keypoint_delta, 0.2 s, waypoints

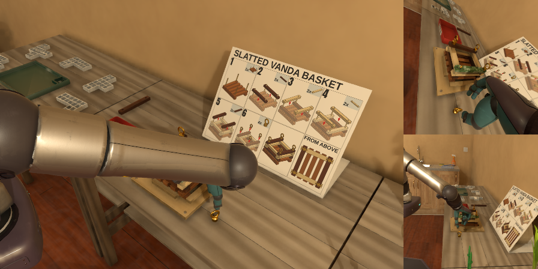R 28 595 530, 0 100 1, -11 -1 99, 36, tips 15 21 124, 23 73 125, 6 72 125, -10 40 66, -22 39 60. Base. Camera 672, 0 61 79, 100 1 0

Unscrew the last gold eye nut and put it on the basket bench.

R501472518466496485529504483t500500500i500500500m500500500r500500500l500500500 B500500500
